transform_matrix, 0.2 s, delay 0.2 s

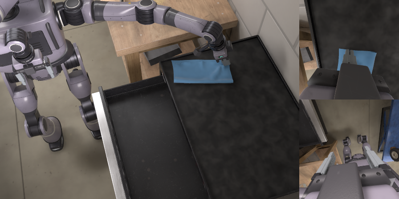R 336 63 1140, 0 0 -100, 0 -100 0, 94. L 385 802 984, 11 36 -93, 96 -27 1, 1. Camera 1153 313 2187, -50 10 -86, 27 96 -5
right matrix: 1.000 -0.001 0.000 0.336 -0.001 -1.000 0.001 0.063 0.000 -0.001 -1.000 1.140; gripper: 0.094
left matrix: 0.252 0.962 0.108 0.385 0.892 -0.274 0.358 0.802 0.374 0.006 -0.927 0.984; gripper: 0.001

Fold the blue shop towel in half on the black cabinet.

left matrix: 0.170 0.978 0.123 0.391 0.909 -0.204 0.364 0.809 0.381 0.050 -0.923 1.033; gripper: 0.000
